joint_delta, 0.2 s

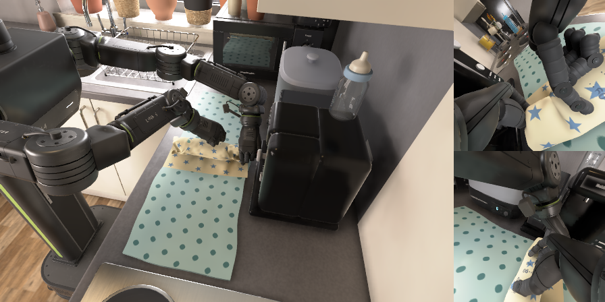R joints 95 13 -102 94 56 -56 102, 549 109 61, -2 38 -92, 100 3 -1, 34, tips 13 7 105, 13 71 105, 5 37 62, -8 34 56, -18 33 50. L joints 84 14 -87 37 119 -68 -67, 656 70 21, 0 0 -100, -13 99 0, 0, tips 12 -33 106, 14 -43 105, 5 -38 52, -9 -36 47, -18 -35 43. Torso joints 706. Camera 709 -511 615, -13 71 -69, 98 21 3

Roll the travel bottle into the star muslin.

R499508499508497500502501t499500500i500501500m500500500r500500500l500500499 L500499500499500500500500t503477490i504518491m500500500r500501501l501501501
